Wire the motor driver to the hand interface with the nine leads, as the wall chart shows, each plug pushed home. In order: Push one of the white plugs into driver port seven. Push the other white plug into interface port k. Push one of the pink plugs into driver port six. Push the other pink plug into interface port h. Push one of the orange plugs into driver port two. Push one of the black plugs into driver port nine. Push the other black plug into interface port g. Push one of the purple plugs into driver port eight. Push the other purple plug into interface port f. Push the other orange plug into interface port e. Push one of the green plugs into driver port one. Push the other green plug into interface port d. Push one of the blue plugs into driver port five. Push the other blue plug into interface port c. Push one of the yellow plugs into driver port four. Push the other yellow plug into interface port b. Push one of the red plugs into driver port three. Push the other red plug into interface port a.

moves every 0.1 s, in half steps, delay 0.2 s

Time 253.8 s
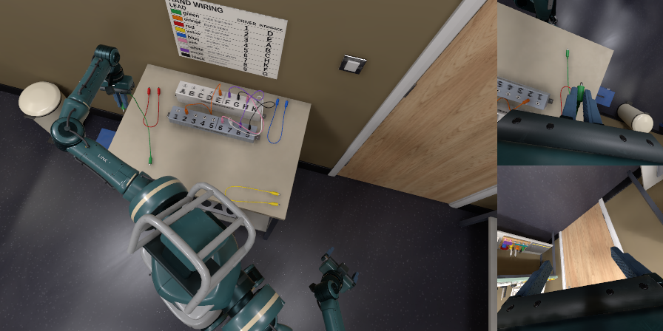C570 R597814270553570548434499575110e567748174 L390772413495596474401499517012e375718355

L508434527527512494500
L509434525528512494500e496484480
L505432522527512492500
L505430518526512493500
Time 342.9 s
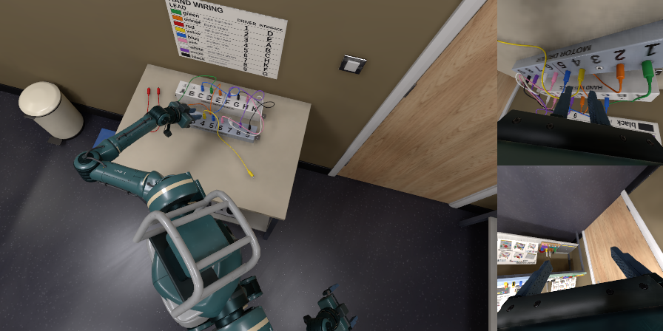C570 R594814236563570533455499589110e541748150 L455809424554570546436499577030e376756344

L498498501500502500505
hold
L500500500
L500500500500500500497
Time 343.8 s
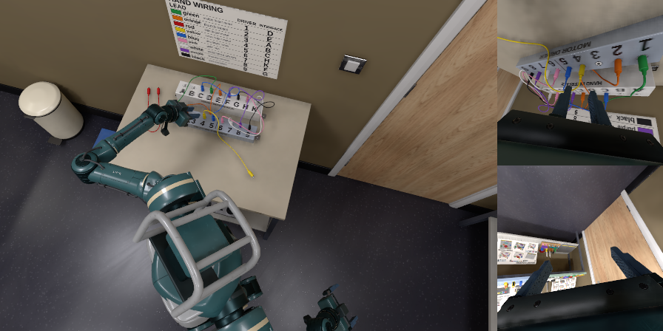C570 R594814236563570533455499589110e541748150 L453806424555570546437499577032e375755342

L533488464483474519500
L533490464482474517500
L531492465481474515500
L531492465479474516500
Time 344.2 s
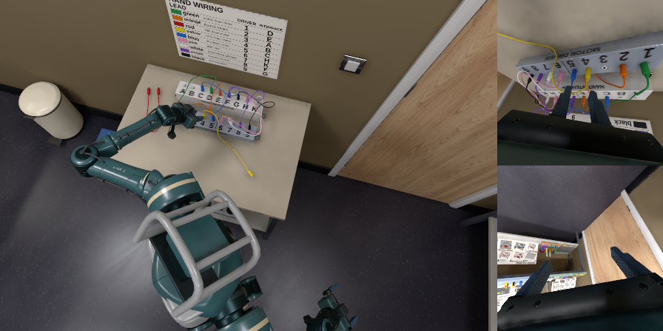C570 R594814236563570533455499589110e541748150 L458804418541579546427498568032e377749348

L531494465478474514500e536498562
L533496464477474513500
L534498466477474513500
L535500465475474512504
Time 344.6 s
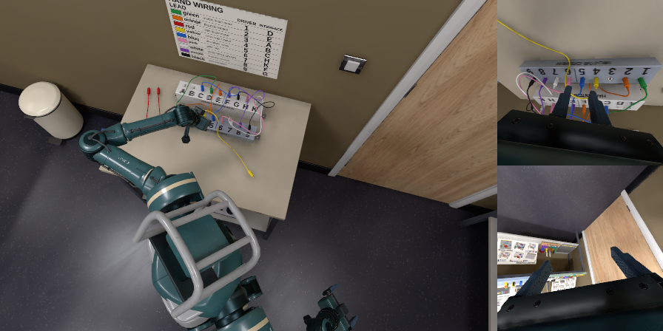C570 R594814236563570533455499589110e541748150 L465802410523589539415498553032e383747360

L536502466475476509500
L536502466475476509497
L535502465474476510500
L537504464474476507500
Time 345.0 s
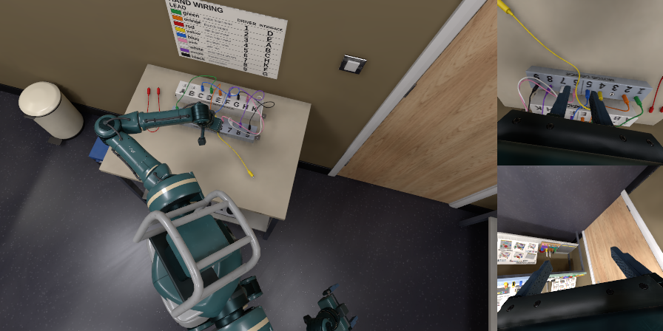C570 R594814236563570533455499589110e541748150 L473802403509596525407499536036e394746374

L540508464473476506500
L540510464472478504500
L540512464472478504500
L542512463471476502500
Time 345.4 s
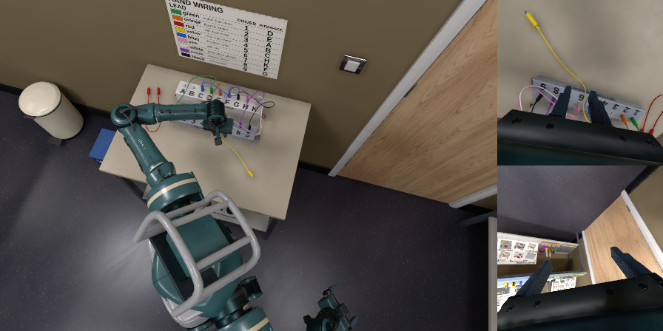C570 R594814236563570533455499589110e541748150 L481803395500600506402499518033e406746384

L541512466472476499500
L538514465474476498500
L535514467474476498500
L534514470473476497500
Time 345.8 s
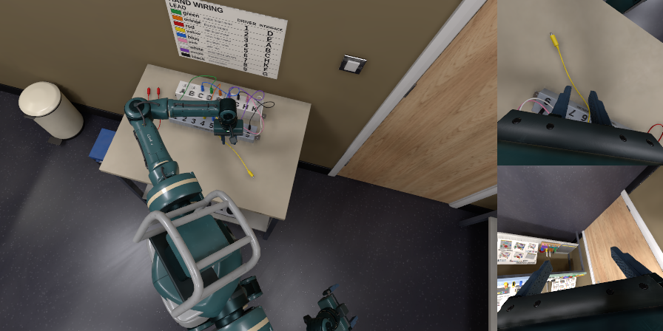C570 R594814236563570533455499589110e541748150 L490805387499599484400499500033e415746389

L532516471474476494500
L529518470476474493500
L528518473476474493500
L527520474477474492500
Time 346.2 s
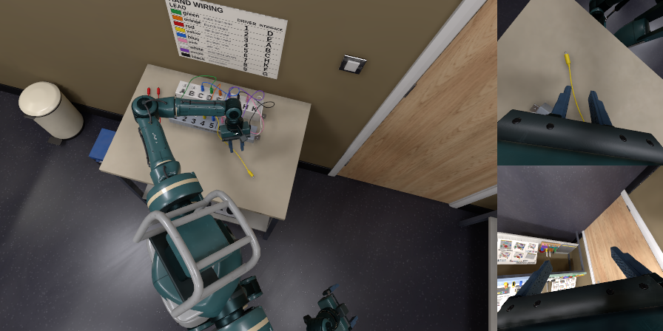C570 R594814236563570533455499589110e541748150 L498809380506594465402499482033e420746391

L527522474477472492500
L524522473479472491500
L522522474480474488500
L521524475480474488500
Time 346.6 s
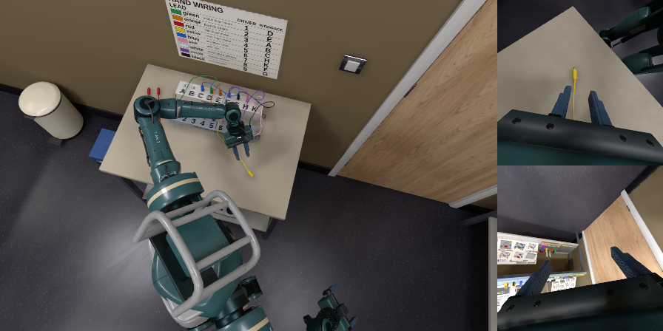C570 R594814236563570533455499589110e541748150 L504813374519585452408499462033e420747391

L521526475482472487500
L518524479484472488500
L509514488491482491500
hold
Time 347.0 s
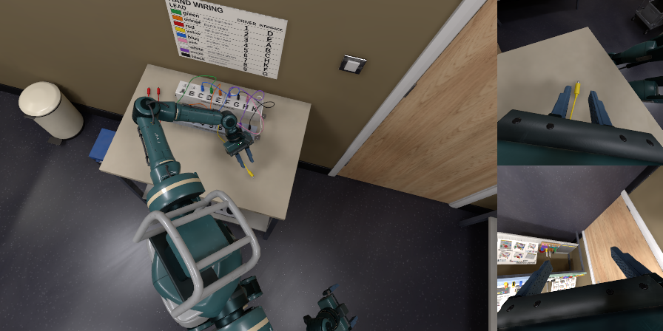C570 R594814236563570533455499589110e541748150 L509819368537575445418500443033e419748391

hold
L500500500
L500504500500502500503
L504522495500504500500
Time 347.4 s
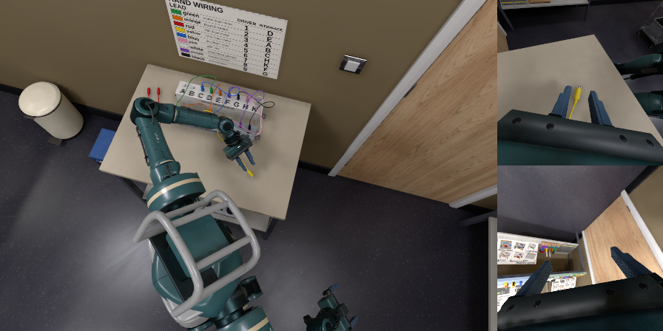C570 R594814236563570533455499589110e541748150 L510821367544571445422500437033e418748390

L508540489500508500493e535506513
L509548488500510500500
L509546488500508500500
L504538491
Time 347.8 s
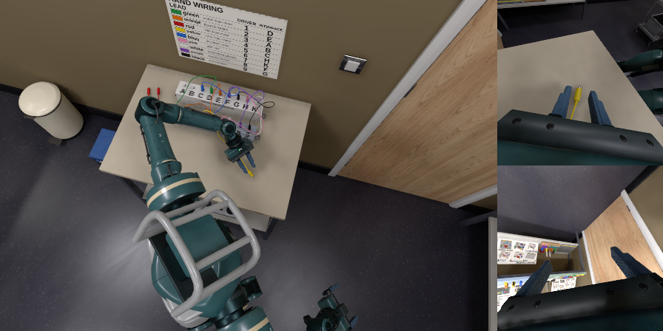C570 R594814236563570533455499589110e541748150 L511826365542571443420500441028e422749392

L502524499500502500500
L500514500
L500508500
L500504500
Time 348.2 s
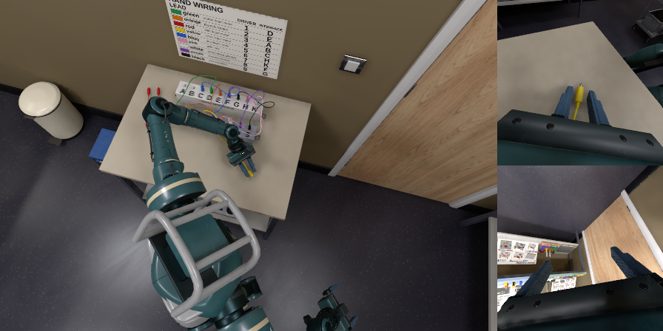C570 R594814236563570533455499589110e541747151 L512834364540571442418500443028e428752393

hold
hold
L500500500500500500472
hold
hold
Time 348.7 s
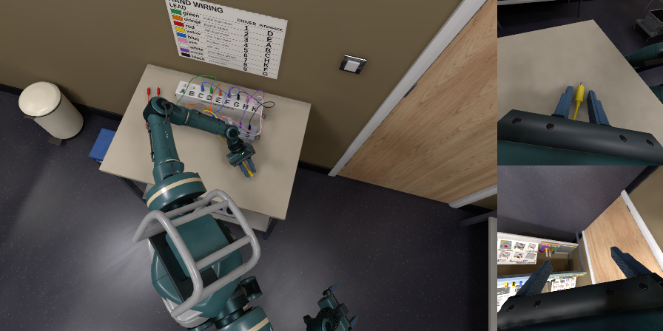C570 R594814236563570533455499589110e541747151 L512835364540571442418500443028e428752393

hold
hold
hold
L497460506506506503500
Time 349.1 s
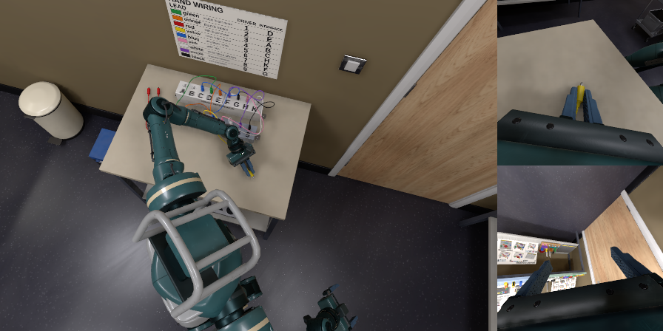C570 R594814236563570533455499589110e541747151 L512835364540571442418500443013e428752393

L492424511513514507500
L491414516517520511500
L489422522518522513500
L489432529520524512500
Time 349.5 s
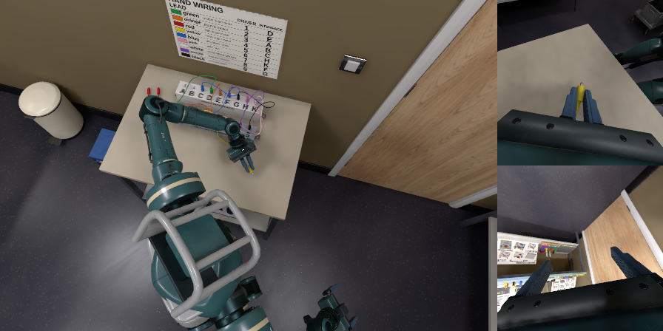C570 R594814236563570533455499589110e541747151 L511824366534576444414501449013e425749393

L486440533522526511500
L485448535524528510500
L486454537525528509500
L485458540524528507500
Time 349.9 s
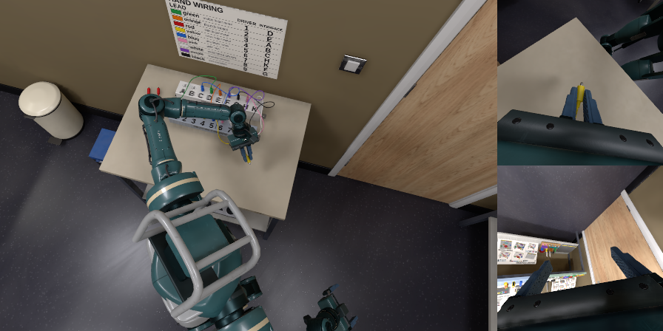C570 R594814236563570533455499589110e541747151 L508809372517587453406500466013e424746392

L485460543524528507500
L483464544525526504500
Re500502500 L484468545524526503500e503486501
L482472546526526502500
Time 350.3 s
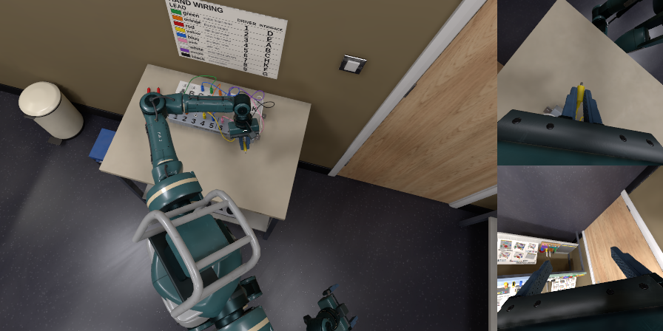C570 R594814236563570533455499589110e541747151 L505800381504595469401499487013e427745393

L482472546525528500500
L478476544525528500500
L478476547526526497500
L477478545526526497500
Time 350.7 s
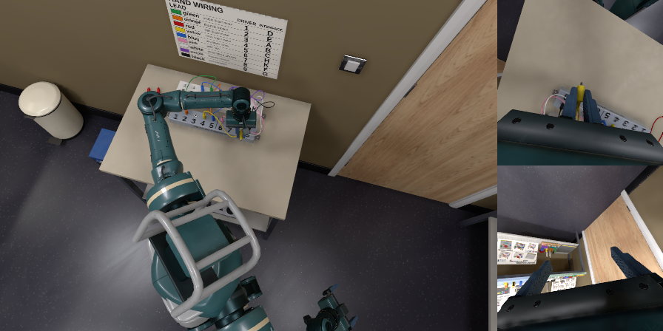C570 R594814236563570533455499589110e541747150 L501793392499599487400500508013e426743393

L476480547525526495500
L476482547524528494500
L474480548524528494500
L475480550525526491500
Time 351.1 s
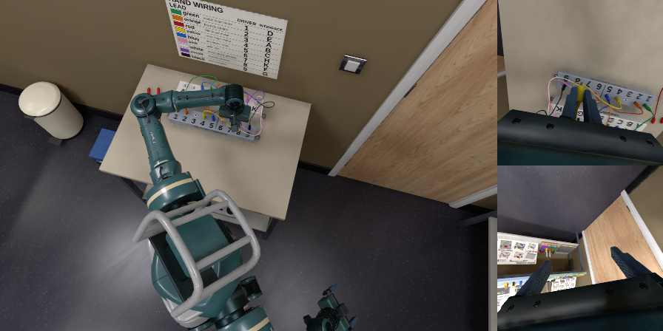C570 R594814236563570533455499589110e541747150 L495789402501600506404499527013e421743391

L472482549524526489500
L471482550522526490500e451520472
L469484551521526488500
L468486554522528486500
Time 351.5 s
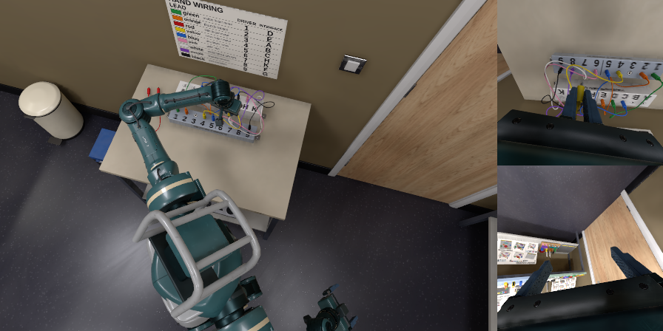C570 R594814236563570533455499589110e541747150 L489784413511597523412499547013e411745387

L465488556522528486500e452522462
L461490558519528485500
L460492561516528484500
L454496562516528484500
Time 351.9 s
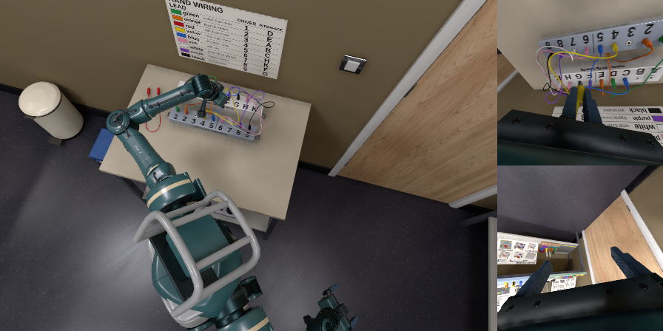C570 R594814236563570533455499589110e541748150 L482781425527590534423499564013e400750379

L449500565516530484500e470524466
L443508563512528484500
L440514561510526485500
L438520557511526487500e495524487
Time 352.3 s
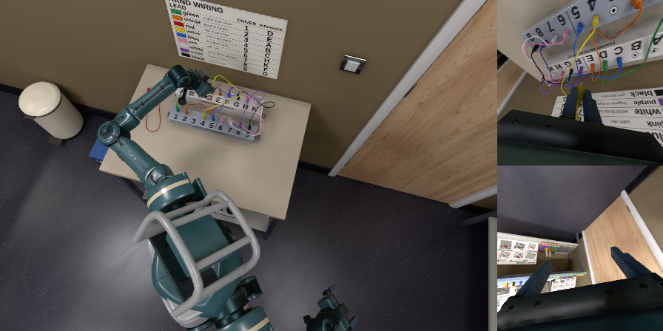C570 R594814236563570533455499589110e541748150 L471781439546581536439499579013e393754372

L440524553509524488500
L444532556508522489500
L448540554505520493500
L456554549504518495500
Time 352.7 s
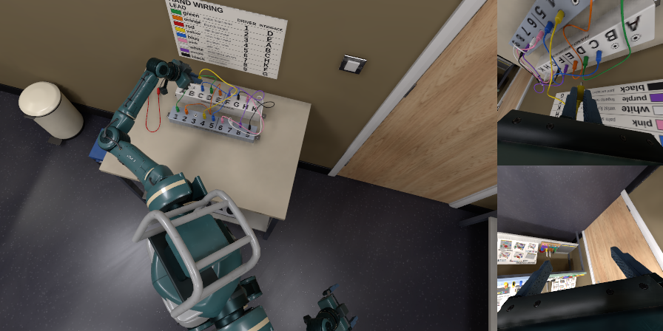C570 R594814236563570533455498589110e541747150 L457786451560574531455499589013e391759369

L470568541503514496500
L484582525e524518519
L494584510
L496562502
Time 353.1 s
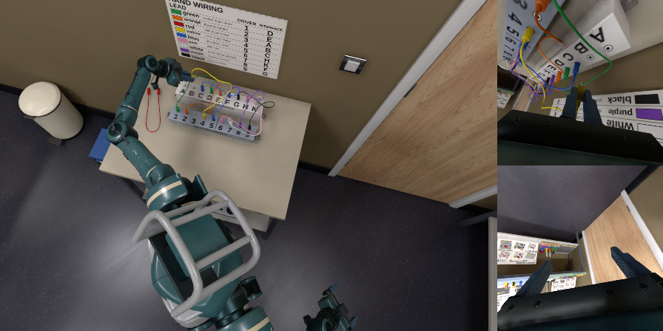C570 R594814236563570533455499589110e541747151 L449799461567570525466499594013e397760375

L498534501
L498514501
hold
hold
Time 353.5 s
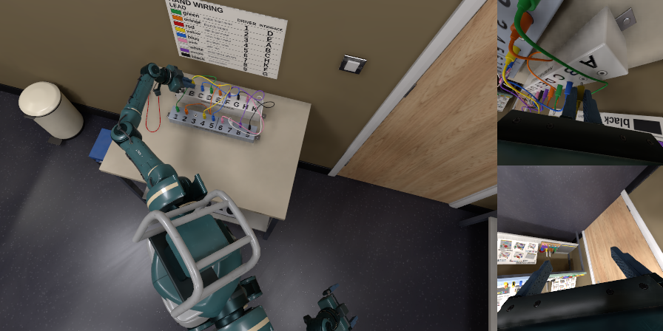C570 R594814236563570533455499589110e541748150 L449811462567570525466499594013e399764376

L500504500
L500508500
L499508503
L499506503
L500506500
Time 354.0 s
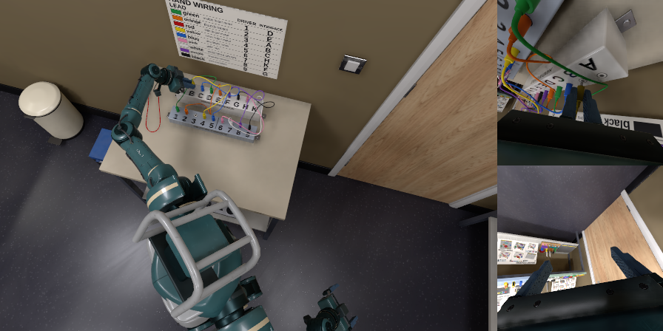C570 R594814236563570533455499589110e541748150 L449812462567570525466499594013e400764376

L500506500
L500508500
L501510502
L501510502500500500500
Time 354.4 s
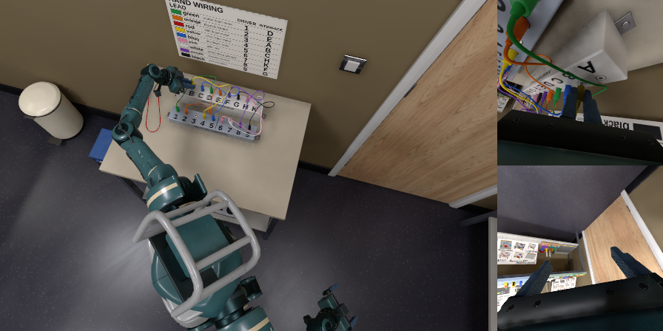C570 R594814236563570533455499589110e541748150 L448813462567570525466498594013e400764376

hold
hold
L501510502
L501512502
L501514502
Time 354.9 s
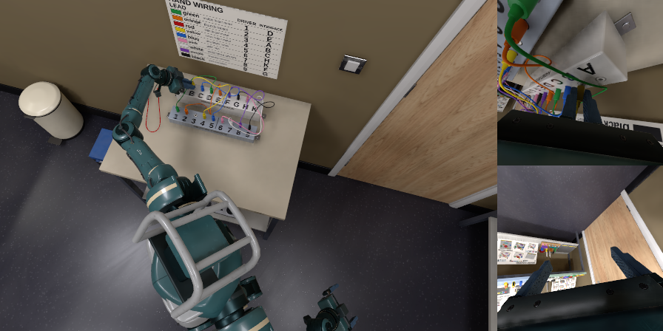C570 R594814236563570533455498589110e541748150 L448813462567570525466499594013e400765376

L501518502
L501520502
L501522502
L501518502
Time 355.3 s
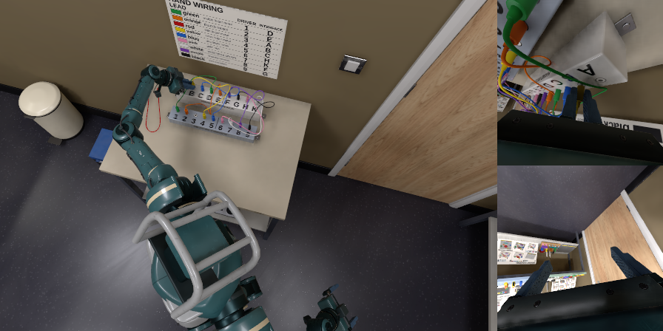C570 R594814235563570533455498589110e541748150 L448814462567570525466498594013e401765376

L501520502
hold
hold
L501514502
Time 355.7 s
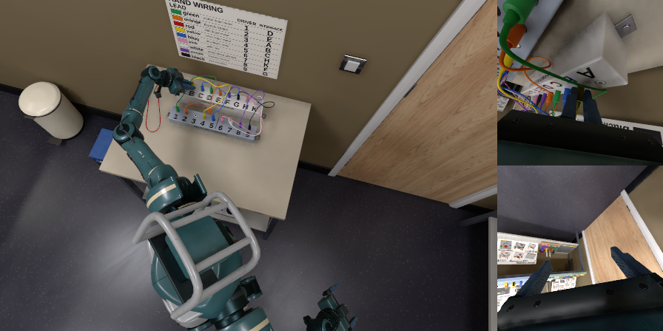C570 R594814235563570533455498589110e541748150 L448815462568569525466498594013e401766376

L501506502
L501502502
L501498502
hold
hold
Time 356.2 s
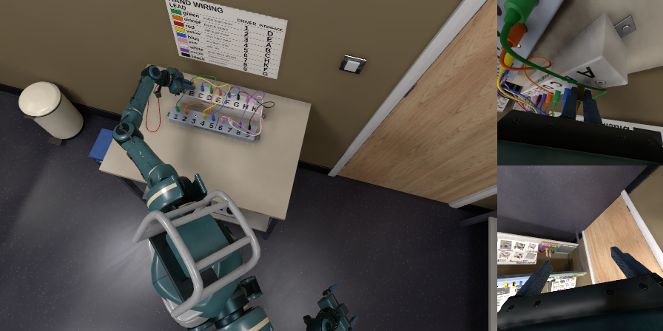C570 R594814236563570533455499589110e541748150 L448815462567570525466499594013e401765376

L501498502502500499514
L501498502502500499509
L501500502500500500500
hold
L499498498
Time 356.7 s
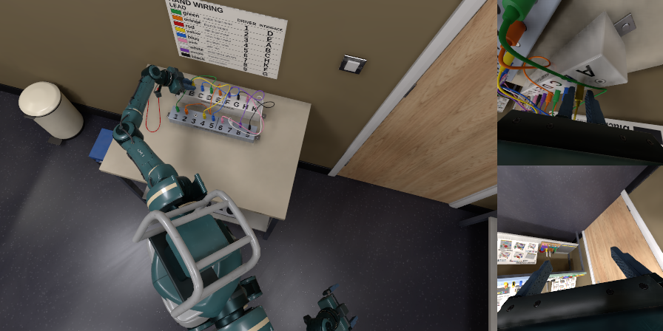C570 R594814236563570533455499589110e541748150 L448814463567570525466498594022e401765376

L487488493
L477476492500500500504
L476466490
L480460493500500500507
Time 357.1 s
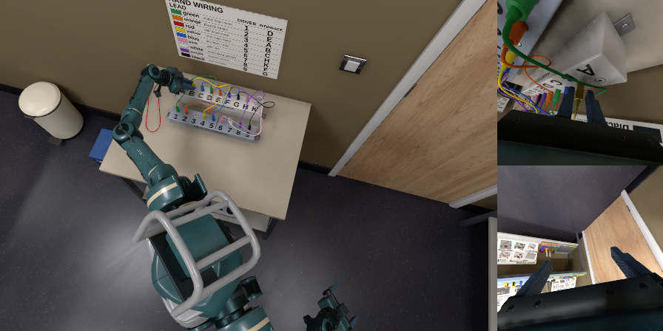C570 R594814236563570533455499589110e541748150 L447813462567570525466498594022e400765376

L480456493
L483454494500500500503
L483454494
L483458494
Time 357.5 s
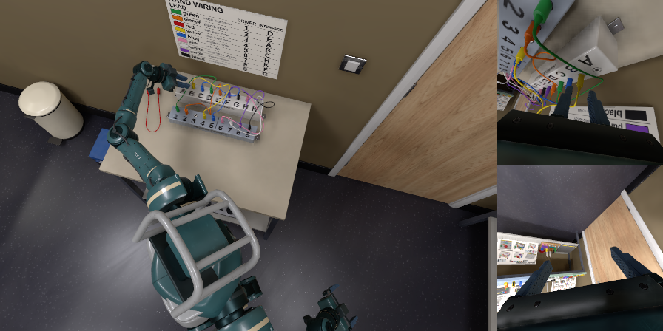C570 R594814236563570533455499589110e541748150 L442804461567570525466498594029e396763373

L488474495
hold
hold
hold
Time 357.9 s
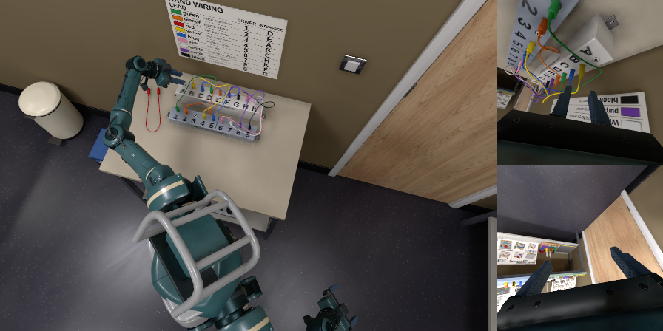C570 R594814236563570533455499589110e541748150 L439796459567570525466498594032e394761372

L488502502515498506500
L472502504527496512500
L464502501532496517500
L467504502531496519500
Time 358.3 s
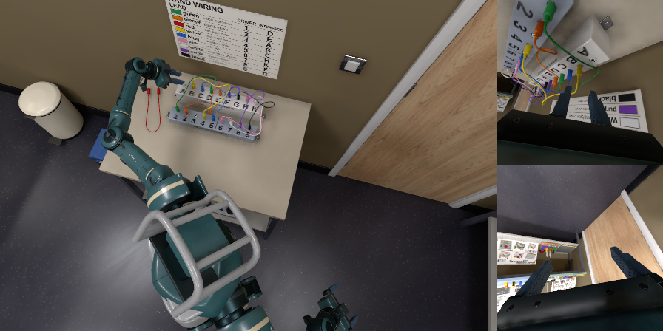C570 R594814236563570533455499589110e541748150 L437796459564570531465490593032e393762370

L470506503528496521500
L467506502527496524500
L467506502526500527500
L471506502524502528500
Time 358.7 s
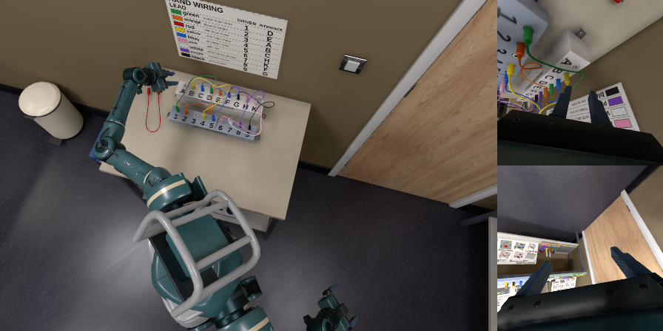C570 R594814236563570533455499589110e541748150 L430797460552570549466464587032e387764361

L474506503522504527500
L475508505520506528500e491500484
L478508505518510529500
L480508504516514530504
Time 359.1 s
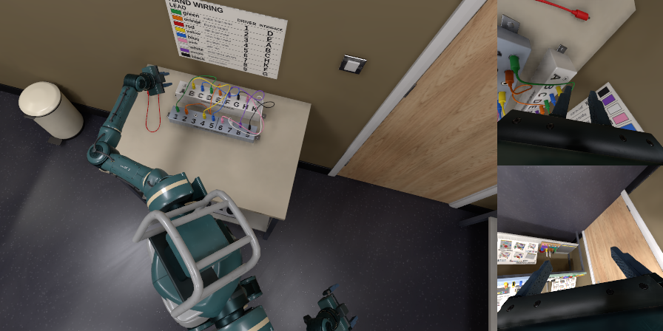C570 R594814236563570533455499589110e541748150 L423799461538570561478443579032e383763356

L480508504515516531500
L482508505514516529500
L483510507512518530497
L482510505512518530500
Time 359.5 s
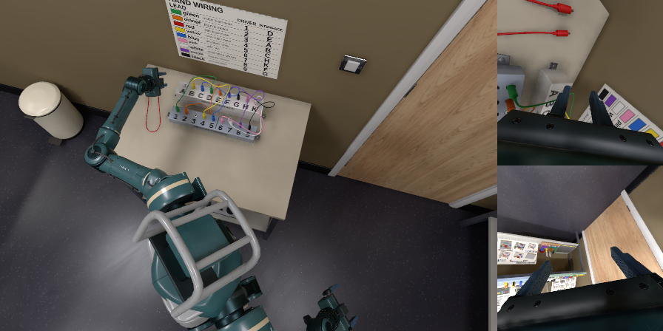C570 R594814236563570533455499589110e541748150 L419800462529570566501431572036e382762354

L482512505512516530500
L482512505509516529500
L484512504507518530500
L484512504507518530500e501496502
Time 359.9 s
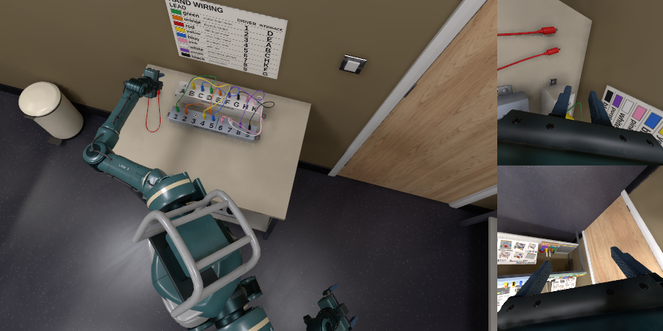C570 R594814236563570533455499589110e541748150 L415803463522569568527428564033e381759354

L484514504507518530500
L484516504507518530500
L485516506506520531500
L487514505506520531500
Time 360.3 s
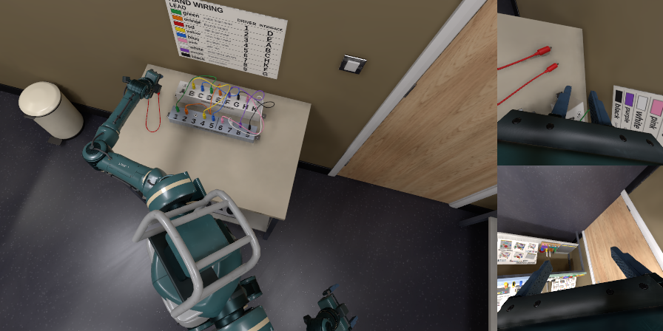C570 R594814236563570533455499589110e541747151 L411806464516570570551434555033e381758355

L486516503505520529500
L486516503505520529500
L487518505503520530500
L489520504502520529500e504494507
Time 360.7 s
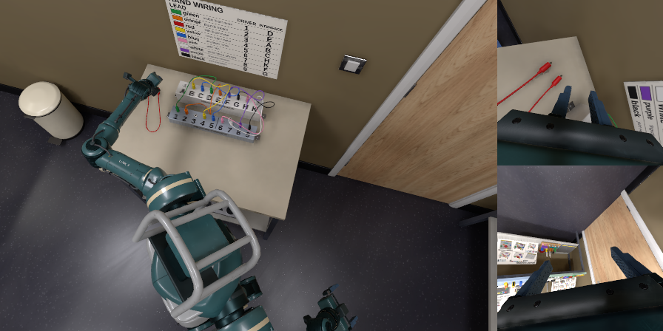C570 R594814236563570533455499589110e541747151 L408809465510570571573447542033e381755356

L490518503502522529500
L490518503502522529500
L491520505502522529500
L493522504502524529500
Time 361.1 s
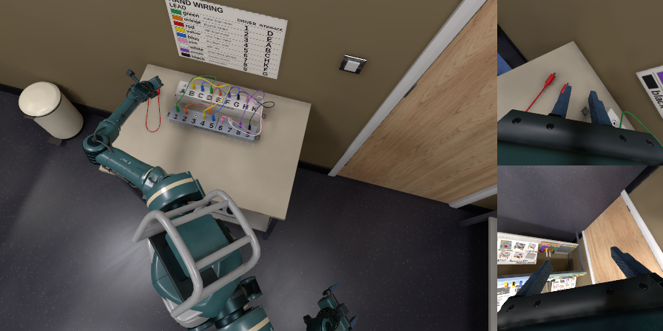C570 R594814236563570533455499589110e541747151 L405813466506571571589465528033e382752358

L494520501501524527500e505494509
L494520501501524527500
L496520505501524527500
L496520502500522525500
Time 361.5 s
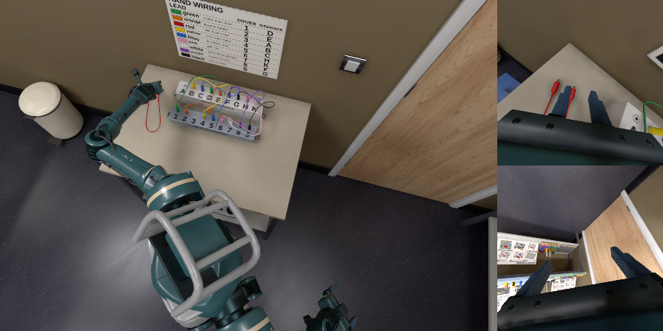C570 R594814236563570533455499589110e541747151 L404818466503571570598485511033e384750361

L500512500499514514500
L500504500
L500500500500500500500
hold
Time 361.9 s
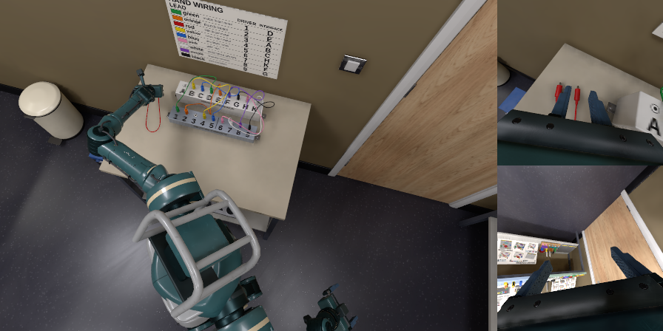C570 R594814236563570533455499589110e541747150 L403821467503571570600499497033e385748364

hold
L500520504500494500503
L500542512500490500495e514534517
L501548515500488500500
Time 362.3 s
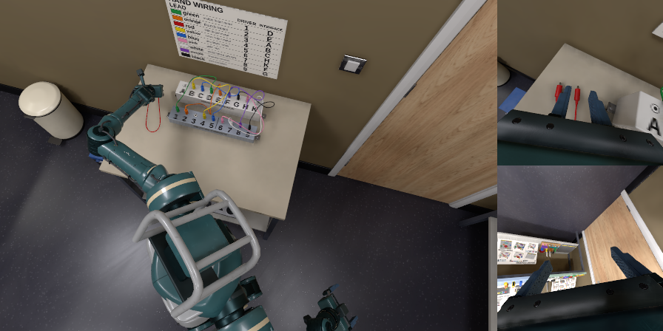C570 R594814236563570533455499589110e541747150 L403822467502571570600499498033e385748364

L500542512500488500500
L501532506
L501524502500498500500
L500514500
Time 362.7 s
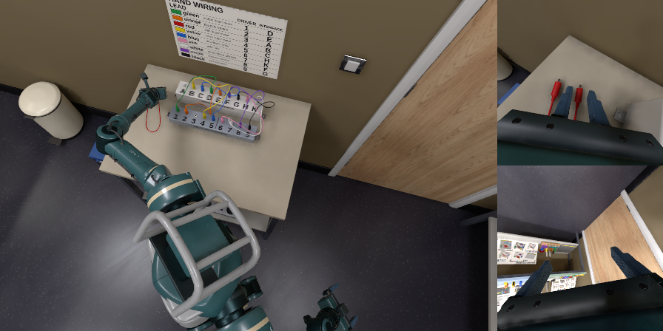C570 R594814236563570533455499589110e540749150 L403831470496571570600499506028e389755368

L500508500
hold
hold
L500500500500500500472
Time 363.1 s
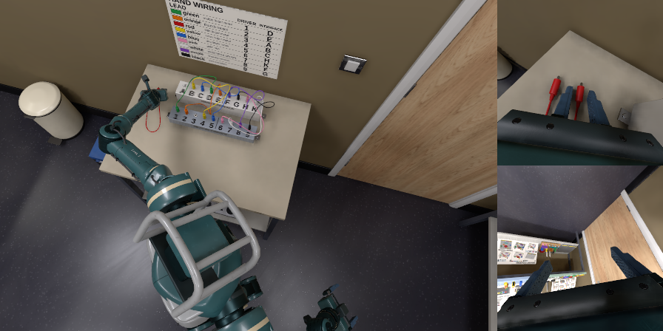C570 R594814236563570533455499589110e540748150 L404834470496571570600499506028e390756369

hold
hold
hold
hold
hold
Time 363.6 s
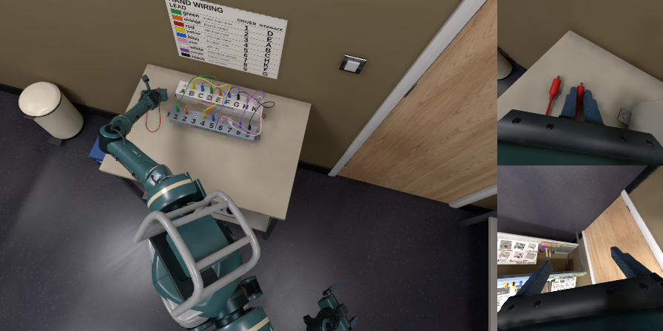C570 R594814236563570533455499589110e540749150 L403834470496571570600499506013e391756369

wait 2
L501492497
L500482491499498498500
L501462472501496490500e470492462
L503446455500492479500
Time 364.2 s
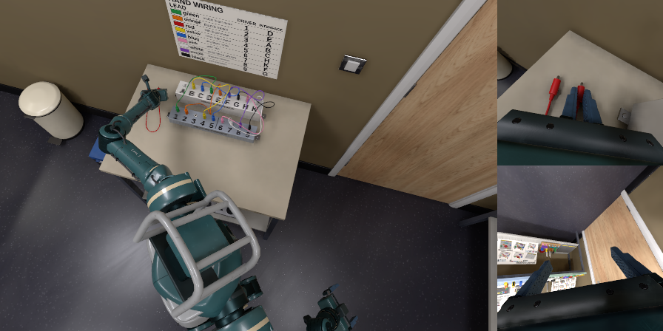C570 R594814236563570533455499589110e540749150 L404834470496571570600499506012e390756369

L502448449498492471500e456484437
L505462451498492467500
L507470455497490465500
L508476457492488465500
